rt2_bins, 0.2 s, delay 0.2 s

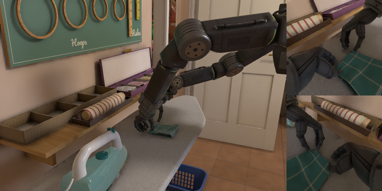R 573 129 908, -22 37 -90, 91 42 -5, 21, tips 13 23 104, 18 56 105, 3 56 105, -10 57 102, -24 58 92. L 556 214 907, -17 -38 -91, -96 27 7, 21, tips 13 -22 104, 18 -56 105, 3 -56 105, -11 -57 102, -23 -58 92. Base. Camera 89 1080 1366, 47 -83 -30, -87 -50 0

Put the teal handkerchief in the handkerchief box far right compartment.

0 129 128 136 123 116 123 173 128 127 128 128 129 128 128 129 128 128 128 128 128 129 128 129 130 137 132 118 129 173 128 129 128 128 128 128 128 127 128 128 127 128 128 128 128 128 128 128
